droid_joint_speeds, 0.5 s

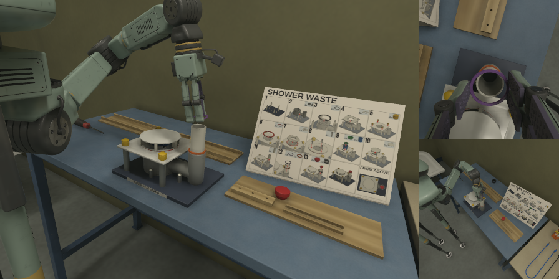R joints -28 111 55 117 60 97 -26, 501 -257 1074, 6 -20 -98, -97 -26 0, 46. Torso joints 619. Base. Camera -26 -599 1252, 81 46 -37, 52 -85 7

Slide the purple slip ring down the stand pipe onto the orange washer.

[-0.02, -0.03, 0.02, 0.05, 0.02, -0.03, -0.01, 0.69, 0.000, 0.000, 0.000, 0.000]
